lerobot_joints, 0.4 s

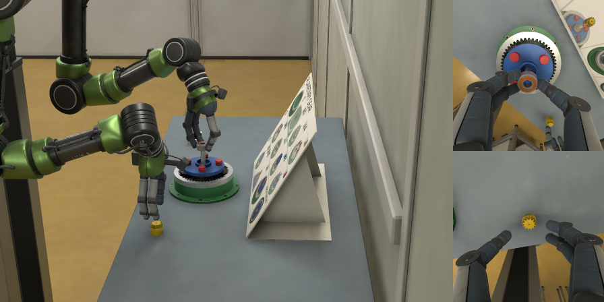R joints -9 -20 128 39 -97 110, 326 -110 70, 0 0 -100, -3 -100 0, 53, tips 0 -36 145, 12 35 146, -12 34 147. L joints -9 -15 134 18 -84 154, 391 136 126, -1 1 -100, 78 -63 -1, 24, tips 0 21 145, 12 -20 147, -12 -20 147. Torso joints 668. Base. Camera 748 -1570 852, -16 91 -39, 99 16 -2
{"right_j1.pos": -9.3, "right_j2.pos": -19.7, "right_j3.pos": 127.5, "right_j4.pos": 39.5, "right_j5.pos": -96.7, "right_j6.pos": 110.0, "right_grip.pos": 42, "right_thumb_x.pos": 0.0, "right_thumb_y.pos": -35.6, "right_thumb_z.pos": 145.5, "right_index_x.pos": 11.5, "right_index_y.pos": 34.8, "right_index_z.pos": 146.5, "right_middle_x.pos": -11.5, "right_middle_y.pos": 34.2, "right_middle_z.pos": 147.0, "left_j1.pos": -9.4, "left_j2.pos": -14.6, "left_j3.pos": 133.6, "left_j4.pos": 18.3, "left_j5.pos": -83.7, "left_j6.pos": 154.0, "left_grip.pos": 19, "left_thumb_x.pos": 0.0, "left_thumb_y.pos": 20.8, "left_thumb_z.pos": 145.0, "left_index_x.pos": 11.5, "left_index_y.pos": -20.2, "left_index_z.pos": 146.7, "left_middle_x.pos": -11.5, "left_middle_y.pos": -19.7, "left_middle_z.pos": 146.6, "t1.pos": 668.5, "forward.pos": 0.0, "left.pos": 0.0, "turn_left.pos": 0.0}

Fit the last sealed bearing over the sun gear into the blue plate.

{"right_j1.pos": -9.3, "right_j2.pos": -19.7, "right_j3.pos": 127.5, "right_j4.pos": 39.5, "right_j5.pos": -96.7, "right_j6.pos": 110.0, "right_grip.pos": 42, "right_thumb_x.pos": 0.0, "right_thumb_y.pos": -35.4, "right_thumb_z.pos": 145.5, "right_index_x.pos": 11.5, "right_index_y.pos": 34.9, "right_index_z.pos": 146.6, "right_middle_x.pos": -11.5, "right_middle_y.pos": 33.8, "right_middle_z.pos": 147.0, "left_j1.pos": -9.4, "left_j2.pos": -15.1, "left_j3.pos": 132.6, "left_j4.pos": 18.3, "left_j5.pos": -82.4, "left_j6.pos": 153.6, "left_grip.pos": 7, "left_thumb_x.pos": 0.0, "left_thumb_y.pos": 11.9, "left_thumb_z.pos": 142.0, "left_index_x.pos": 11.5, "left_index_y.pos": -11.9, "left_index_z.pos": 144.3, "left_middle_x.pos": -11.5, "left_middle_y.pos": -12.5, "left_middle_z.pos": 144.5, "t1.pos": 668.5, "forward.pos": 0.1, "left.pos": 0.1, "turn_left.pos": 0.0}
